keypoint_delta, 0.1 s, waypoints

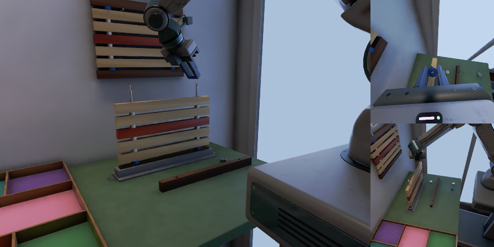R 26 14 837, 45 74 50, 75 0 -67, 23. Base. Camera 315, 0 21 98, 100 1 0

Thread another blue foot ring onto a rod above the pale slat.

R510502512504500497496500503 B500500500
